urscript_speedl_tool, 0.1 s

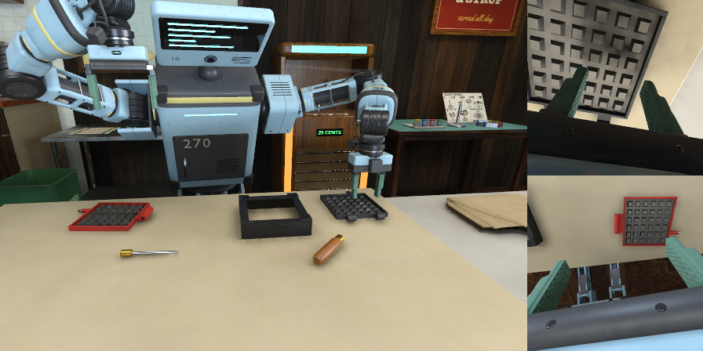R -313 62 692, 0 100 0, -97 0 -23, 110. L 304 328 814, 0 100 -1, 99 0 12, 62. Base. Camera 373, 0 32 95, 100 0 0

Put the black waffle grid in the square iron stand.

speedl(in_tool([0.000, 0.000, 0.000, 0.00, 0.00, 0.00]), a=5) # right
rq_move(0) # right
speedl(in_tool([0.002, 0.015, -0.013, 0.06, -0.05, 0.00]), a=5) # left
rq_move(205) # left
set_base([0.000, 0.000, 0.00])
